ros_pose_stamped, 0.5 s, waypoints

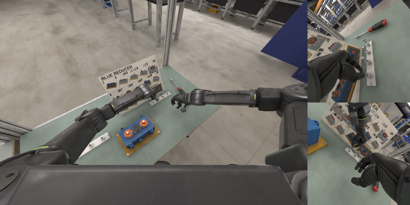R 486 -145 980, 0 0 -100, 81 59 0, 22, tips 13 22 105, 20 57 105, 5 57 105, -8 34 56, -18 33 50. L 587 1 927, 1 0 -100, -91 41 0, 0, tips 13 -30 105, 13 -47 106, 5 -37 57, -8 -34 51, -18 -33 46. Base. Head 0 56. Camera 126 -1 1550, 56 0 -83, 0 -100 0
right_pose: {position: {x: 0.4857, y: -0.1448, z: 0.9801}, orientation: {x: -0.453, y: -0.891, z: 0.000, w: 0.002}}
right_gripper: {position: 0.0218}
right_thumb: {thumb_x: 0.0130, thumb_y: 0.0224, thumb_z: 0.1048}
right_index: {index_x: 0.0200, index_y: 0.0565, index_z: 0.1052}
right_middle: {middle_x: 0.0051, middle_y: 0.0569, middle_z: 0.1050}
right_ring: {ring_x: -0.0082, ring_y: 0.0340, ring_z: 0.0558}
right_little: {little_x: -0.0176, little_y: 0.0327, little_z: 0.0501}
left_pose: {position: {x: 0.5865, y: 0.0008, z: 0.9272}, orientation: {x: -0.542, y: 0.840, z: 0.000, w: 0.003}}
left_gripper: {position: 0.0000}
left_thumb: {thumb_x: 0.0125, thumb_y: -0.0298, thumb_z: 0.1045}
left_index: {index_x: 0.0134, index_y: -0.0474, index_z: 0.1055}
left_middle: {middle_x: 0.0050, middle_y: -0.0370, middle_z: 0.0567}
left_ring: {ring_x: -0.0078, ring_y: -0.0336, ring_z: 0.0508}
left_little: {little_x: -0.0179, little_y: -0.0328, little_z: 0.0460}
base: {forward: 0.0000, left: 0.0000, turn_left: 0.000}
head: {pan: 0.000, tilt: 0.976}

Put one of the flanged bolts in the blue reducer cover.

right_pose: {position: {x: 0.4856, y: -0.1448, z: 0.9803}, orientation: {x: -0.454, y: -0.891, z: 0.001, w: 0.001}}
right_gripper: {position: 0.0213}
right_thumb: {thumb_x: 0.0129, thumb_y: 0.0224, thumb_z: 0.1048}
right_index: {index_x: 0.0200, index_y: 0.0559, index_z: 0.1054}
right_middle: {middle_x: 0.0050, middle_y: 0.0570, middle_z: 0.1050}
right_ring: {ring_x: -0.0090, ring_y: 0.0340, ring_z: 0.0555}
right_little: {little_x: -0.0183, little_y: 0.0327, little_z: 0.0501}
left_pose: {position: {x: 0.5864, y: 0.0002, z: 0.9639}, orientation: {x: -0.542, y: 0.840, z: 0.000, w: 0.003}}
left_thumb: {thumb_x: 0.0146, thumb_y: -0.0450, thumb_z: 0.0989}
left_index: {index_x: 0.0165, index_y: -0.0318, index_z: 0.0991}
left_middle: {middle_x: 0.0050, middle_y: -0.0375, middle_z: 0.0540}
left_ring: {ring_x: -0.0083, ring_y: -0.0341, ring_z: 0.0485}
left_little: {little_x: -0.0178, little_y: -0.0338, little_z: 0.0443}
base: {forward: 0.0000, left: -0.0001, turn_left: 0.000}
head: {pan: -0.002, tilt: 0.976}
